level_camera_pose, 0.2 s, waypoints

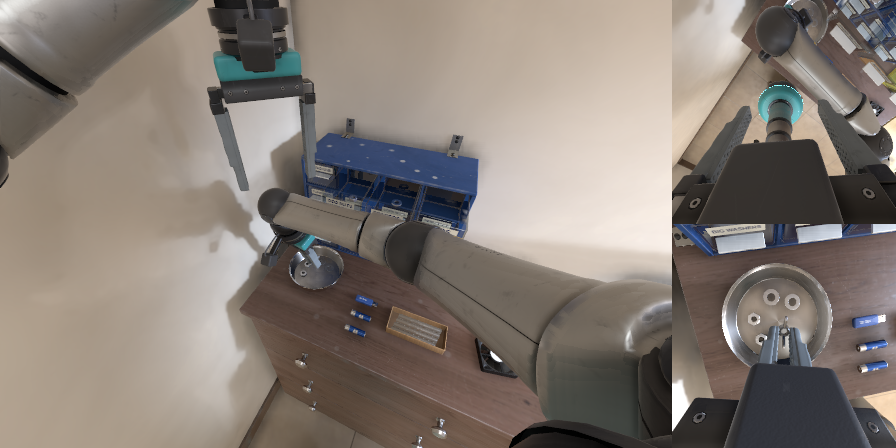R -59 511 423, 24 95 19, 79 -7 -61, 12. L -79 177 299, 0 100 0, 93 0 36, 80. Camera 587, 0 67 74, 100 0 0
R485628356524595519579493439012 L480544325500600500593500536080

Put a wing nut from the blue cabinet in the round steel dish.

R486629356524595519579493439000
